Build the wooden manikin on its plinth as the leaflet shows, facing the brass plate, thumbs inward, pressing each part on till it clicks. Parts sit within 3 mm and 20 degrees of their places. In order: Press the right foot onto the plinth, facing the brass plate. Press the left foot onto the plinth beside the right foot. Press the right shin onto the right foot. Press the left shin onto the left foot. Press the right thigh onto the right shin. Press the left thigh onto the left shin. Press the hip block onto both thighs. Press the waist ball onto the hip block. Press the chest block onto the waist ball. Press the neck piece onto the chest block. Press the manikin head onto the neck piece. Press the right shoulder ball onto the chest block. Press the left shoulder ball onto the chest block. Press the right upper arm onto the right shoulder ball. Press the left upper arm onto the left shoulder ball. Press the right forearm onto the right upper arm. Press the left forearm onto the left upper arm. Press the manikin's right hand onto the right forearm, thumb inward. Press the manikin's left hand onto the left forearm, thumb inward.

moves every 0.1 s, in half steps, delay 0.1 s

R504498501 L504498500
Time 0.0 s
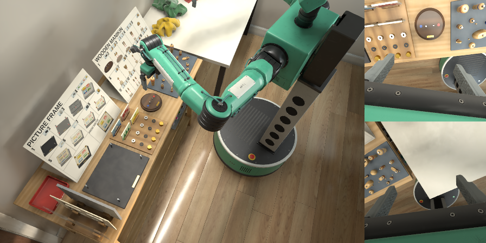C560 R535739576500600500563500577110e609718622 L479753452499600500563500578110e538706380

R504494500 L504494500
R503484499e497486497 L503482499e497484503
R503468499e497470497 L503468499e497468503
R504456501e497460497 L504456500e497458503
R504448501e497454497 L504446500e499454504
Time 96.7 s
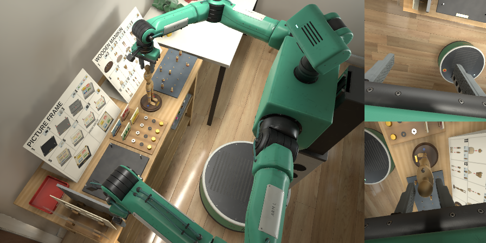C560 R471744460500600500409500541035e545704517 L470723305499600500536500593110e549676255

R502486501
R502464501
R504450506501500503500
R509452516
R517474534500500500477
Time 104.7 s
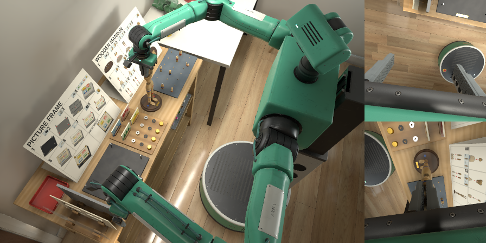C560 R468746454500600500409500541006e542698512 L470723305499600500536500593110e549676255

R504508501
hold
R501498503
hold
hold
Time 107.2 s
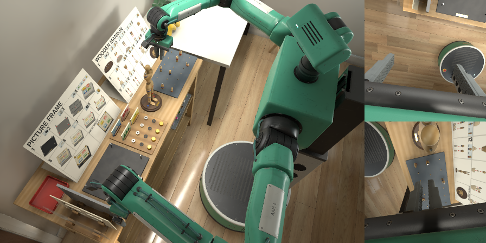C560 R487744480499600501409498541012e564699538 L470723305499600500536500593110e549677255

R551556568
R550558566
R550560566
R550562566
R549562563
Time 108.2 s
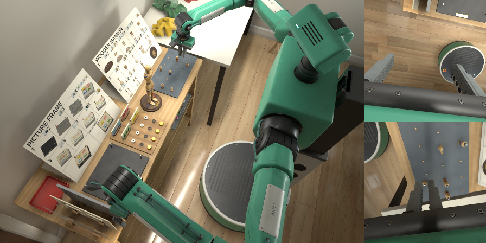C560 R512778515500600500409499541012e596712556 L470723305499600500536500593110e549677255

R537576548
R530578539
R519566524
R507548509
R504528501
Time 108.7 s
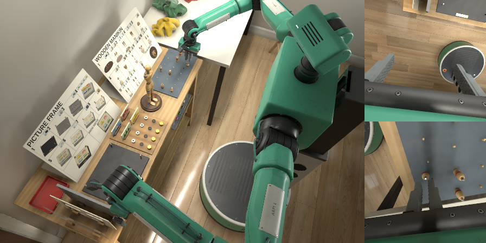C560 R520799527500600500409499541012e605718558 L470723305499600500536500593110e548677255

hold
R502500501
hold
hold
R500504500
R499510502
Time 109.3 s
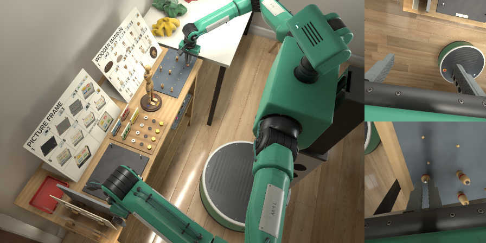C560 R521803527499600501409499541012e605720557 L470723305499600500536500593110e548677255

R501512503499500502500
R502510501
R502506501
R502504501
hold
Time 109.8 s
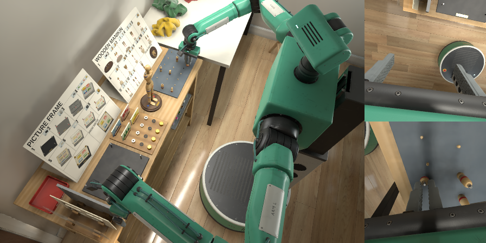C560 R520806527499600500409499541012e605721557 L470723305499600500536500593110e548677255

R503500499
R503498499498500499488
hold
hold
hold
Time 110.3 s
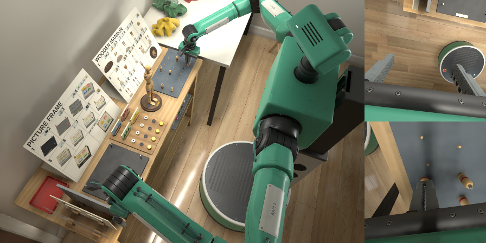C560 R520806527499600499409499541004e605721557 L470723305499600500536500593110e548677255

hold
hold
R499474497
R495446492503500499500e491478501
R483426477e481472499
R470416459e463470495
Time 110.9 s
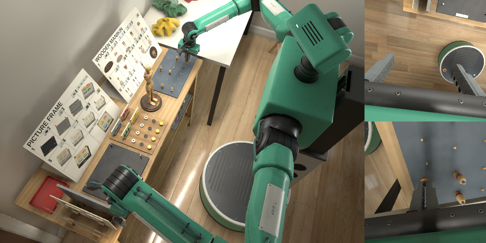C560 R519799526500600501409499541004e605719557 L470723305499600500536500593110e548677255

R462416447e453478489
R457418443e444482483
R456424441e441476482
R455426438
R455428438
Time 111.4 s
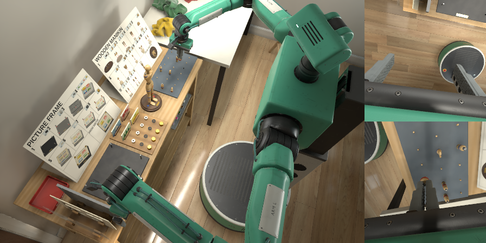C560 R506774508500600501409499541004e588711553 L470723305499600500536500593110e548677255

R453430438
R450432434
R450434434
R449434432
R448438434
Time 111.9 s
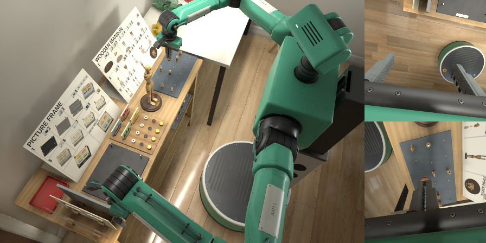C560 R493757492500600500409500541004e573705545 L470723305499600500536500593110e549677255

R447440431
R449444432
R449450432
R457466439
R469488456
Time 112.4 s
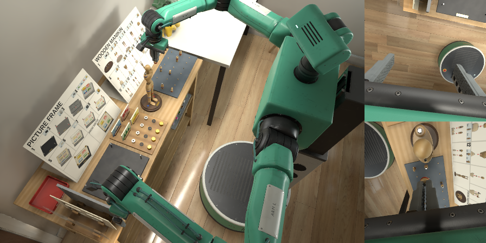C560 R477742471500600500409500541004e552697526 L470723305499600500536500593110e549677255

R483506477
R494510493
hold
hold
hold
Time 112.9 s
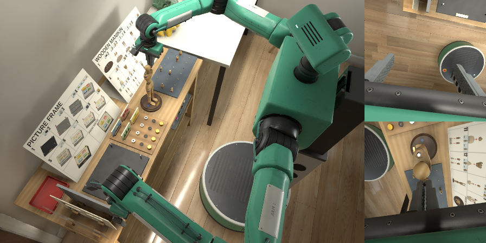C560 R474743468500600500409500541004e550698523 L470723305499600500536500593110e549677255

R503498499
R501500496
R500500496
R501500498
R502502501
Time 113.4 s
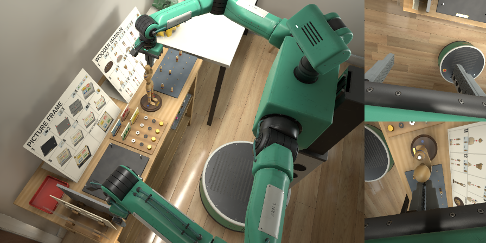C560 R474744466500600500409500541004e549698522 L470723305499600500536500593110e549677255

R504504501
R504508501
R502510501
R502508501
R504508501
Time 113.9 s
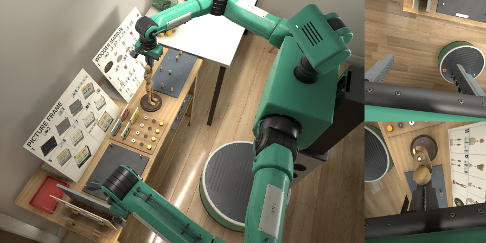C560 R474746466500600500409500541004e549699522 L470723305499600500536500593110e549677255

R504508501
R504508501
R502510501
hold
R502498501
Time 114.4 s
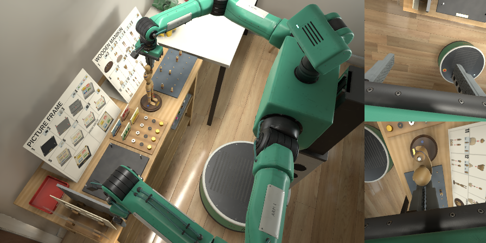C560 R474746466500600500409500541004e549699522 L470723305499600500536500593110e548677255

hold
hold
hold
hold
hold
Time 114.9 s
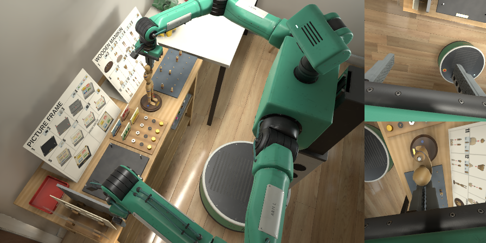C560 R474746466500600500409500541004e549699522 L470723305499600500536500593110e549677255

R502500501499500502514
R502500501499500502510
hold
hold
R505490504
R507476509497500501500
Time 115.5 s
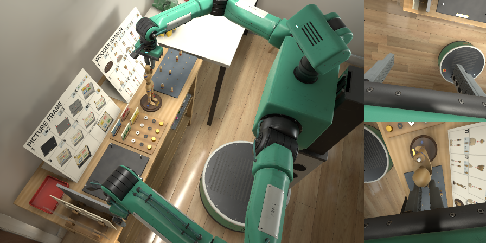C560 R474746466499600500409499541014e549699523 L470723305499600500536500593110e549677255

R514488520497500501515
R523524534
R529558543
R531582544
R528594540
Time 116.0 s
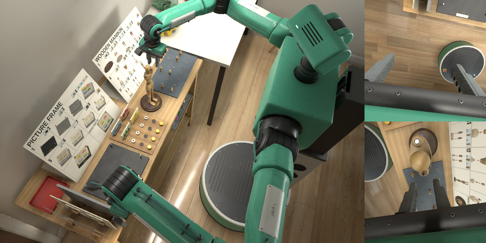C560 R479753474499600499409499541029e556705531 L470723305499600500536500593110e549677255

R523596534
R522600527
R518600522
R513600518
R508596512
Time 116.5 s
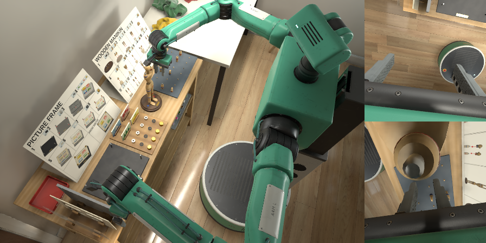C560 R483778482499600499409500541029e562716535 L470723305499600500536500593110e549677255

R508580507
R505558504
R503534503
R502512501
hold
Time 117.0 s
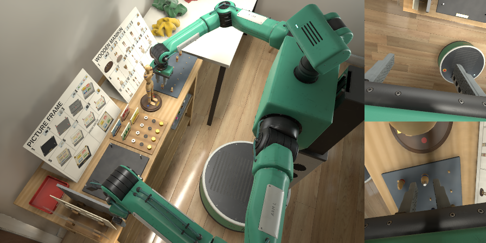C560 R484798484499600499409499541029e563725533 L470723305499600500536500593110e549677255

hold
hold
R504518501500498500500
R504536500
R505542498e493514489
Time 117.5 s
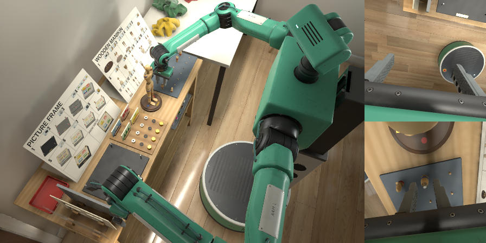C560 R485802484499600499409500541029e563727532 L470723305499600500536500593110e549677255

R503538499e495512490
R502522501
R504508501
hold
R502500501500500500471
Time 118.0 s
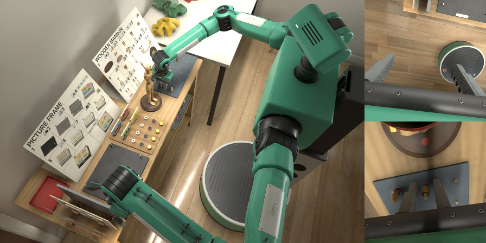C560 R485808483499600499409499541029e563729531 L470723305499600500536500593110e549677255

hold
hold
hold
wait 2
R502472501
R502442501501500498500
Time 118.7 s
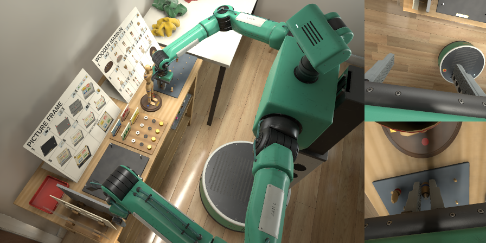C560 R485806483499600499409499541015e563728532 L470723305499600500536500593110e549677255

R503418499
R501402498
R498392495
R495392490
R493394485
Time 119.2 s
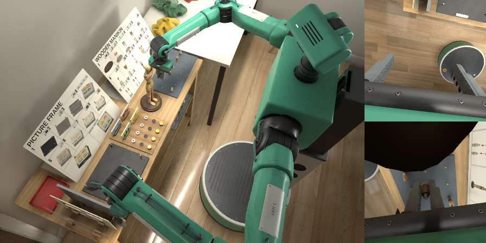C560 R484779482500600500409500541015e562716534 L470723305499600500536500593110e549677255

R491398479
R488396476
R485398473500502500500
R482402468
R482402463e468446467 Le497500501
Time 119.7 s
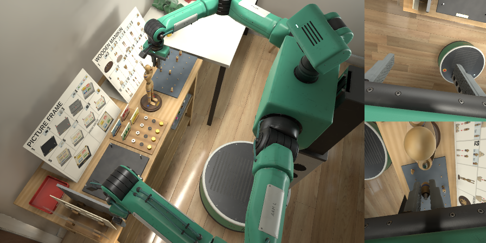C560 R480751474500600500409500541015e555703530 L470723305499600500536500593110e549677255

R477406457
R474408454
R472416449
R470428444
R473462447
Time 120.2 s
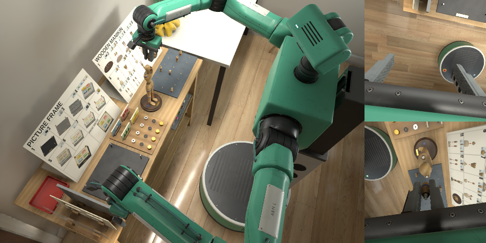C560 R472728460500600500409501541015e546690516 L470723305499600500536500593110e549677255

R478496456
R486536474
R496564488
R501564496
R502544501
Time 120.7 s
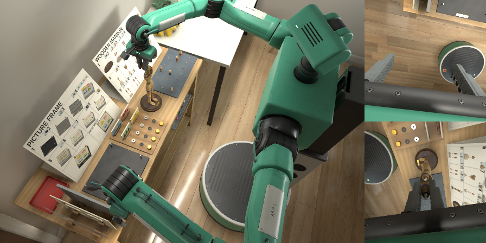C560 R468738453500600500409500541015e542694510 L470723305499600500536500593110e549677255

R504522501
hold
hold
hold
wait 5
R505498504
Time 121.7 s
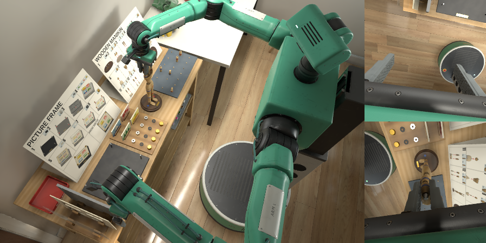C560 R468741453500600500409500541015e542696511 L470723305499600500536500593110e549677255

R506502507
R506504507
R505504504
R504504501
R504506501
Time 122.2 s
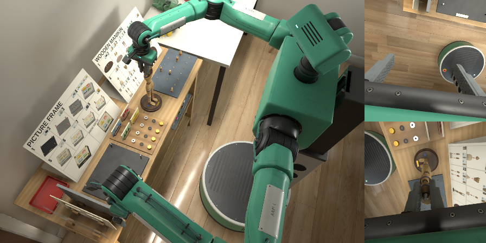C560 R468742454500600500409500541015e542696512 L470723305499600500536500593110e549677255

R504506501
R504506501
R504508501
R504508501
R504506501
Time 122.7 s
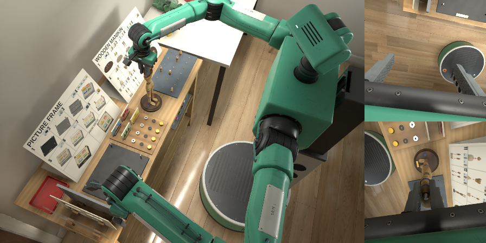C560 R469744454500600500409500541015e542698512 L470723305499600500536500593110e549677255

R504506501
R504508501
R504510501502500501500
R501498503500500500500
R501498503
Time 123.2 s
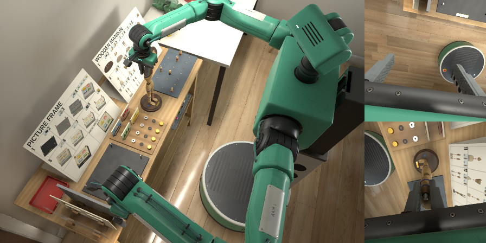C560 R469745454499600500409499541015e542698512 L470723305499600500536500593110e548677255

hold
hold
hold
hold
R503498503500500500515
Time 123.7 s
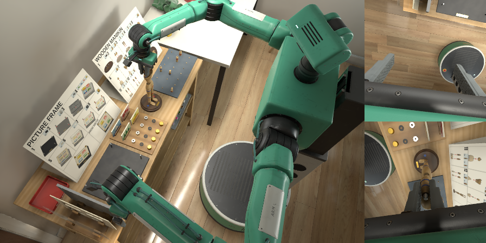C560 R469744454500600500409500541015e542698512 L470723305499600500536500593110e549677255

R503498503500500500509
hold
R504480500
R504458501501500503505
R508450512
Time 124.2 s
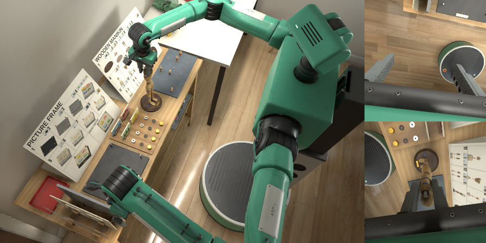C560 R469740454499600500409499541029e543695512 L470723305499600500536500593110e549677255

R515454529
R526476555
R538506576
R542526588
R541536586
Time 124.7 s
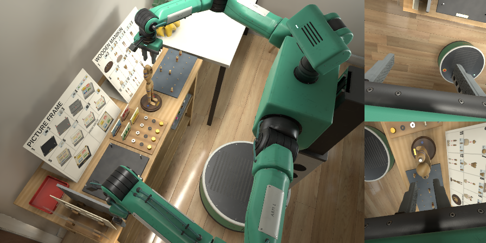C560 R476737471499600500409499541029e552695526 L470723305499600500536500593110e549677255

R539544583
R540548581
R540552581
R540552581
R540554581
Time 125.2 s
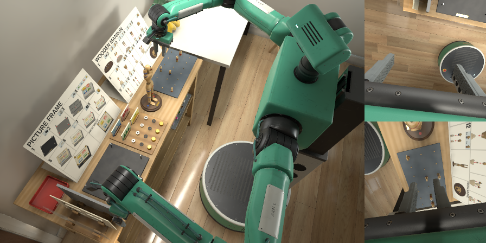C560 R485750491499600500409499541029e564701538 L470723305499600500536500593110e549677255

R539554579
R537556578
R538558576
R538558576
R536558575
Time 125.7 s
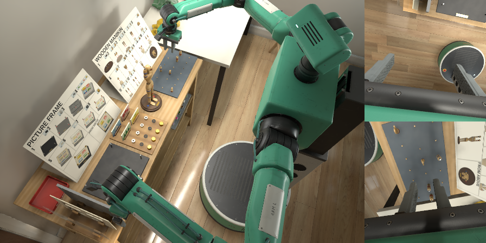C560 R496768515499600500409499541029e584710551 L470723305499600500536500593110e549677255

R536560575
R536562575500502500500
R537564573e537512514
R535562573500500500500e536514511
R532560569e533522508
